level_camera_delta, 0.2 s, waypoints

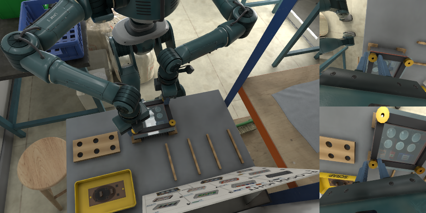R -75 660 283, 1 100 0, 81 -1 59, 28. L 40 658 422, -1 100 -1, 18 -1 -98, 28. Base. Camera 738, 2 86 50, 100 -3 0

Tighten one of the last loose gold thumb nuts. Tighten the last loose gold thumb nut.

R500500500501535500472 L500500500500531500472 B500500500
